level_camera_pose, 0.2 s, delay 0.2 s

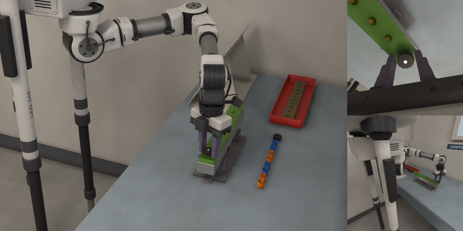R 117 678 1060, 1 100 0, 68 -1 -73, 36. Base. Camera 797, 1 47 88, 100 -3 0
R529670515501600500568499427036 B500500500

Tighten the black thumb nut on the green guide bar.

R529670515501600500600499509036
